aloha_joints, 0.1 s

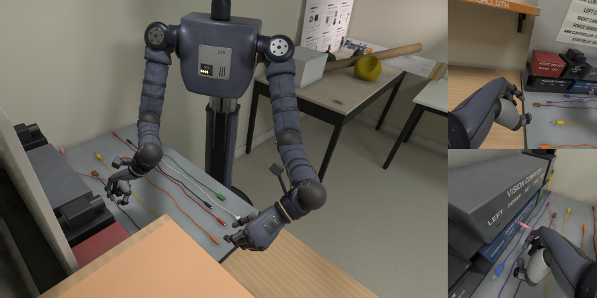R joints 25 4 -28 86 -24 -110 137, 562 -205 99, 48 -3 -88, -34 -93 -15, 11, tips 18 29 107, 18 65 108, 7 44 74, -10 40 66, -21 39 60. L joints 40 16 1 64 63 -81 -6, 647 193 202, -21 -67 -71, -96 29 0, 17, tips 15 -24 125, 15 -69 125, 6 -43 74, -10 -40 66, -21 -39 60. Torso joints 761. Base. Camera 1085 234 786, -79 -14 -59, -22 97 6
[0.696, 0.282, 0.015, 1.117, 1.094, -1.420, -0.110, 0.18, 0.015, -0.024, 0.125, 0.015, -0.069, 0.125, 0.006, -0.043, 0.074, -0.010, -0.040, 0.066, -0.021, -0.039, 0.060, 0.434, 0.067, -0.486, 1.508, -0.426, -1.926, 2.392, 0.11, 0.018, 0.029, 0.107, 0.018, 0.065, 0.108, 0.007, 0.044, 0.074, -0.010, 0.040, 0.066, -0.021, 0.039, 0.060, 0.761, 0.000, 0.000, 0.000]

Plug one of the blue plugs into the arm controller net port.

[0.695, 0.282, 0.015, 1.120, 1.093, -1.420, -0.108, 0.18, 0.015, -0.024, 0.125, 0.015, -0.069, 0.125, 0.006, -0.043, 0.075, -0.010, -0.040, 0.065, -0.021, -0.039, 0.060, 0.435, 0.066, -0.486, 1.505, -0.426, -1.925, 2.393, 0.12, 0.018, 0.029, 0.107, 0.017, 0.066, 0.107, 0.006, 0.043, 0.073, -0.010, 0.040, 0.066, -0.021, 0.039, 0.060, 0.761, 0.000, 0.000, 0.098]
